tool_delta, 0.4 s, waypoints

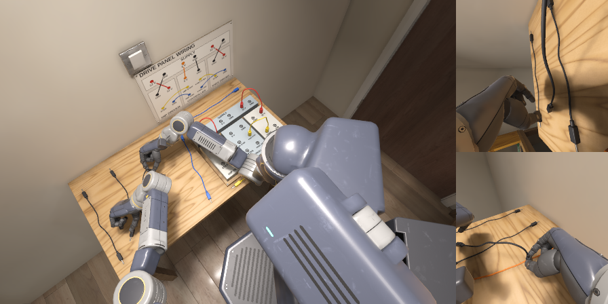R -321 908 396, -14 82 -56, -97 0 24, 0, tips 14 37 124, 16 59 125, 7 45 63, -10 43 56, -22 42 51. L -376 904 180, -15 76 -63, 97 0 -24, 10, tips 15 -29 124, 16 -65 126, 6 -44 74, -10 -40 66, -22 -39 60. Base. Camera 957, -3 89 45, 100 3 0

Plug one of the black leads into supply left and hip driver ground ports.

R502500501500500500499t501508497i501492497m500500500r500500500l500500500 L499500500500500500499t500500500i500500500m500500500r500500500l500500500 B500500500
